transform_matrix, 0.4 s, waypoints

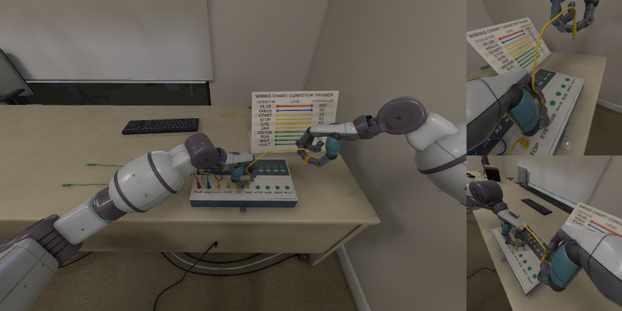R 615 -244 213, -21 31 -93, 83 56 0, 0, tips 25 43 133, 27 68 135, 9 56 79. L 619 -61 88, -21 -29 -93, -76 65 -3, 0, tips 24 -44 133, 28 -69 135, 9 -55 79. Base. Head 0 45. Camera 225 0 628, 71 0 -71, 0 -100 0
right matrix: -0.517 0.831 -0.206 0.615 0.772 0.556 0.308 -0.244 0.370 0.001 -0.929 0.213; gripper: 0.000; thumb: 0.025 0.043 0.133; index: 0.027 0.068 0.135; middle: 0.009 0.056 0.079
left matrix: -0.614 -0.762 -0.207 0.619 -0.704 0.647 -0.293 -0.061 0.357 -0.034 -0.934 0.088; gripper: 0.000; thumb: 0.024 -0.044 0.133; index: 0.028 -0.069 0.135; middle: 0.009 -0.055 0.079
base: 0.000 0.000 0.000
head: -0.001 0.787

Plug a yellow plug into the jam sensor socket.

right matrix: -0.517 0.831 -0.206 0.615 0.772 0.556 0.308 -0.243 0.370 0.000 -0.929 0.213; thumb: 0.028 0.062 0.123; index: 0.031 0.052 0.125; middle: 0.009 0.055 0.079
left matrix: -0.615 -0.762 -0.202 0.619 -0.706 0.647 -0.289 -0.060 0.351 -0.035 -0.936 0.078; thumb: 0.027 -0.061 0.124; index: 0.031 -0.053 0.125
